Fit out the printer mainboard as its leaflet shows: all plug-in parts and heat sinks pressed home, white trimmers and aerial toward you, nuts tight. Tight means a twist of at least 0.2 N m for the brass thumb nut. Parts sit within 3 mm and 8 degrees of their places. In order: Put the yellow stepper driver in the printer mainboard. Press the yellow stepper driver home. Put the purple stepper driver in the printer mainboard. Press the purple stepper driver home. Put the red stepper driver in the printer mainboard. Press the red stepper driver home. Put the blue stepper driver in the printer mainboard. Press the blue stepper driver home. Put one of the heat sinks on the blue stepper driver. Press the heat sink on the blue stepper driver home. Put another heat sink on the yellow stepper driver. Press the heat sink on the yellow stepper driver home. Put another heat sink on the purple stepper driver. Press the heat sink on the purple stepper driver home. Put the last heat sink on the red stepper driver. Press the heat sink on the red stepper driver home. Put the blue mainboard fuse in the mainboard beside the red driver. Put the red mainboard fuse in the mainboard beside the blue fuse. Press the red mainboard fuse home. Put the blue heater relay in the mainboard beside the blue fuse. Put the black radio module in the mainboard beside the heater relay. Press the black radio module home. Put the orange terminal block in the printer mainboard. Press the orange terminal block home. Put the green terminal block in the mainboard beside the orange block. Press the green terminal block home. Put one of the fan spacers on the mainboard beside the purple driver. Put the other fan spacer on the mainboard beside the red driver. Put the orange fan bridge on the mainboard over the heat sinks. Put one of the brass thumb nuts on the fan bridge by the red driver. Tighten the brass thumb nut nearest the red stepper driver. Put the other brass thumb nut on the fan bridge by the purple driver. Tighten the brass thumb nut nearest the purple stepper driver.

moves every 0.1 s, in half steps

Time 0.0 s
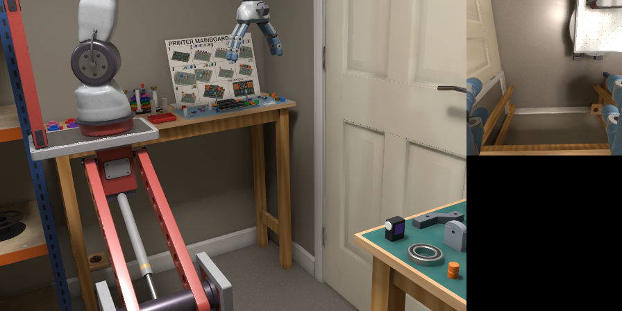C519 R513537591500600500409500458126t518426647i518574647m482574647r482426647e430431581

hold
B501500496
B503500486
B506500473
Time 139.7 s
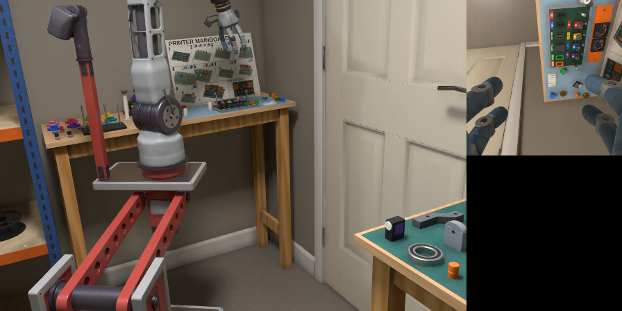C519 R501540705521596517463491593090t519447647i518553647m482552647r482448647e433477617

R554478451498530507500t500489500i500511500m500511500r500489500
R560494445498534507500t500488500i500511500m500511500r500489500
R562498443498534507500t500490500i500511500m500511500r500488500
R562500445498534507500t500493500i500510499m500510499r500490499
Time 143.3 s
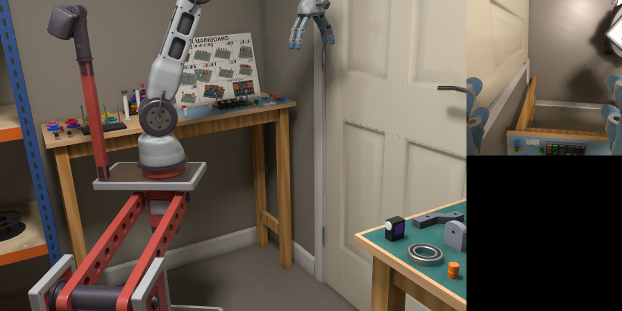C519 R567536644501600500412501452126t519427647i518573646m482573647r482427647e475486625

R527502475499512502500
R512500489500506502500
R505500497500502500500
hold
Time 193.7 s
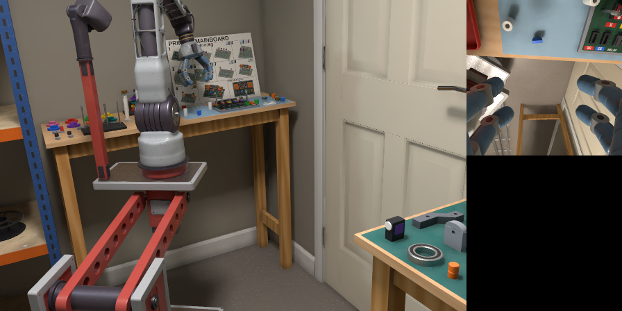C519 R462570698522596481584491554074t519451647i518541647m482542647r482458647e433477623

R500522500t500509500i500488500m500488500r500512500
R500522500t500509500i500488500m500488500r500512500
R498522501t500509500i500488500m500488500r500512500
R498522501t500509500i500495500m500495500r500505500
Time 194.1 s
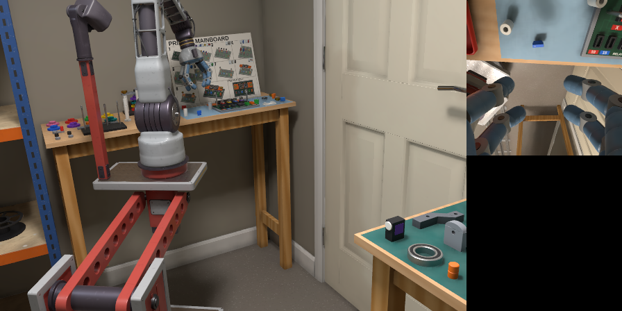C519 R462575699522596481584492554048t519463647i518527647m482528647r482472647e434477625

R500520500t500510500i500495500m500495500r500505500
R500520500t500511500m500496500r500504500
R500522500t500504500i500498500m500498500r500502500
R500522500t500503499i500492498m500492498r500508498
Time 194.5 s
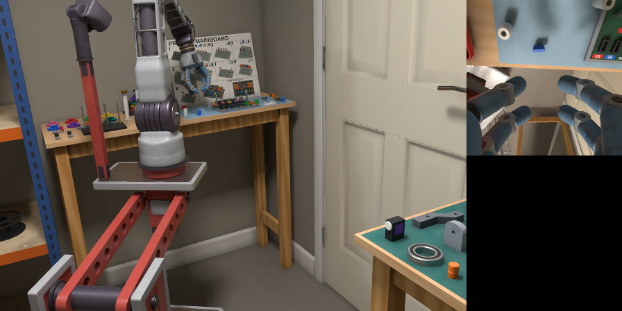C519 R462580699522596481584492554032t519474647i518522647m482523647r482477647e434477627

R498520501t500501500i500499500m500499500r500501500
R498520501t500502500
R500522500t500503499i500497499m500496499r500503499
R500522500t500501500i500502500m500501500r500499500
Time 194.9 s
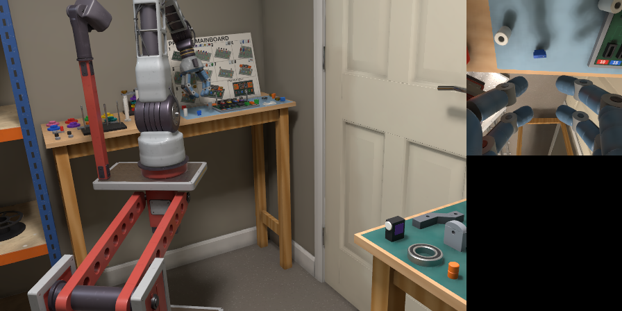C519 R462584699522596481584492554028t519476646i518520646m482520646r482480646e434478629

R500522500i500501500m500501500r500499500
R498522501t500503500i500497499m500497499r500504499
R499520498t500505499i500492498m500492498r500507498
R500520500i500493498m500493498r500507498
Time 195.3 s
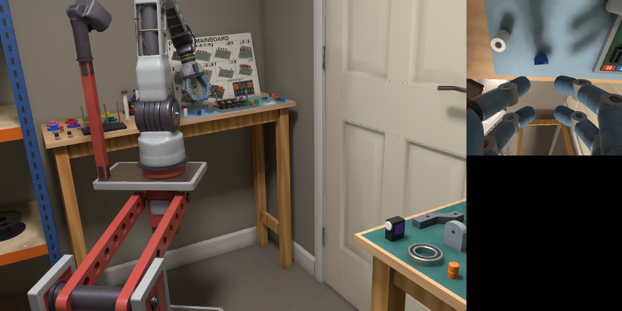C519 R461589699522596481584492554021t519479646i518517645m482517645r482484645e435478632

R500520500t500499501i500505502m500505502r500495502
R500520500m500507502r500493502
R500518500i500507502
R500516500
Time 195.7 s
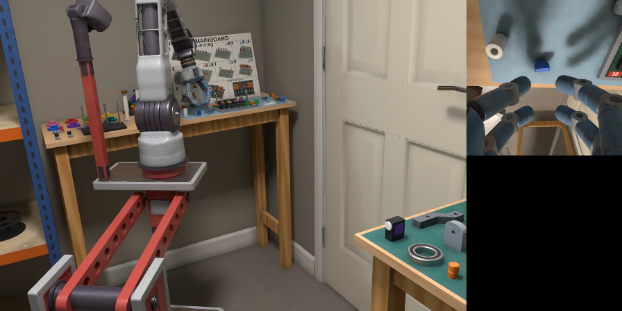C519 R461593699522596481584492554026t519479647i518521647m482520646r482480646e435478634

R500510500
Rm500501500
hold
hold
R499514503500498500500
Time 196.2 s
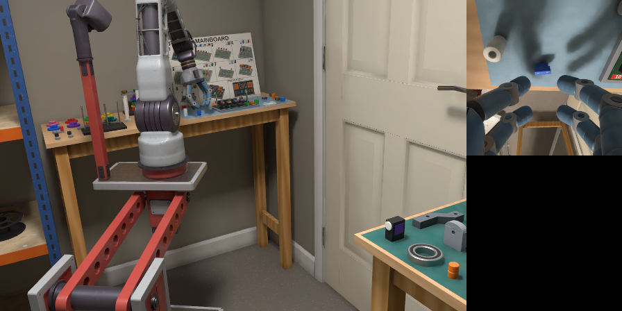C519 R461595699522596481584492554027t519479647i518522647m482521647r482479646e435478635

R499526503500496500500
R499524503
R500516500t500502500i500498500m500498500r500501500
R500510500t500505500i500494500m500495500r500505500
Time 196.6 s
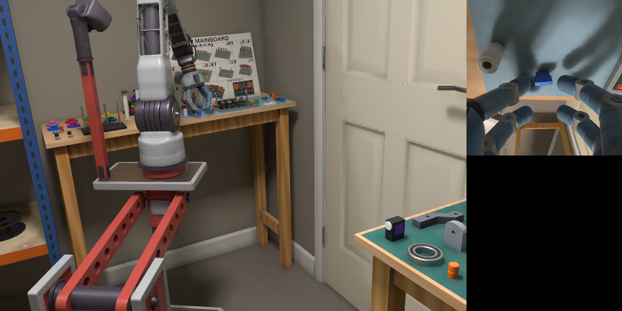C519 R461599699522596481583492555027t519479647i518521647m482521647r482479646e436479638

R500504500t500505500
Rt500505500i500494500m500495500r500505500
Rt500505500i500494500m500495500r500505500
Rt500501500i500499500m500495500r500505500
